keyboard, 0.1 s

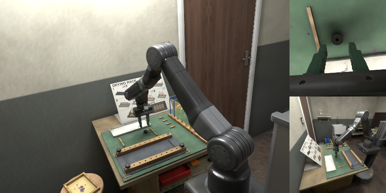R -65 619 1088, 0 100 0, -93 0 -37, 37. Base. Camera 690, -4 37 93, 99 10 0

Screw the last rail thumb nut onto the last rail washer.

> f5
